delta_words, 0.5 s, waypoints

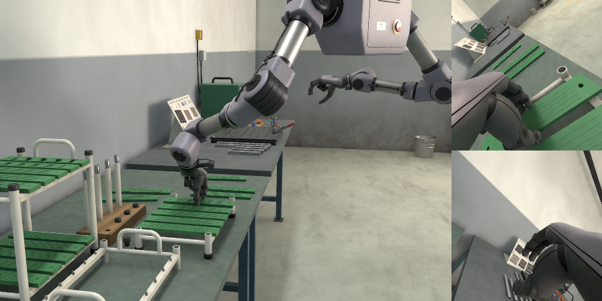R 389 206 2025, -49 78 39, -67 -63 40, 43, tips 15 18 124, 23 76 125, 5 76 125, -11 40 66, -27 38 59. L -87 485 1472, 0 100 2, -21 1 -98, 37, tips 16 -16 125, 22 -68 126, 5 -68 125, -12 -43 55, -28 -40 51. Base. Camera 556, 0 21 98, 100 0 0

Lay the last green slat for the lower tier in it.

R right 0 open 1t500500500i500501500m500500500r500500500l500500501 L right 5 down 1 away 27 close 16t504459487i498520493m500518493r500500500l500500500 B500500500
